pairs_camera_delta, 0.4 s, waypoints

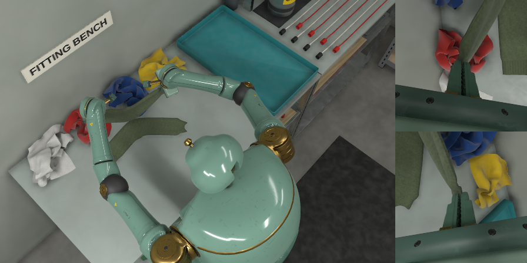R -141 -185 1710, -23 8 97, -42 -91 -3, 3. L -409 -61 1639, -23 8 97, 42 91 2, 3. Base. Camera 2330, 1 -49 -87

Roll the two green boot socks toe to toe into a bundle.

R: position x=-13 y=-18 z=+13 rotation rx=+1.8 ry=-0.9 rz=+0.5 grip=-3 | L: position x=-10 y=-16 z=+13 rotation rx=+1.9 ry=-1.1 rz=+0.1 grip=-1 | base forward=+0 left=+0 turn_left=+0.0
